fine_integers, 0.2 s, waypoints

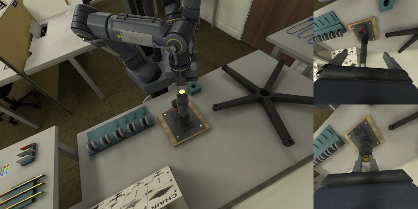R 443 -186 981, 0 0 -100, 66 75 0, 21. L 282 -69 1014, 43 -29 -85, 55 83 0, 110. Base. Camera 737 -421 1426, -56 22 -80, 57 80 -18
44334,-18552,98105,-11109,-29359,-48,2072,28183,-6912,101366,7525,24944,-2198,10974,0,0,0

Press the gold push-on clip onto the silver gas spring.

44312,-18612,97831,-11113,-29358,-42,1313,28198,-6901,101363,7528,24946,-2190,10950,11,0,1
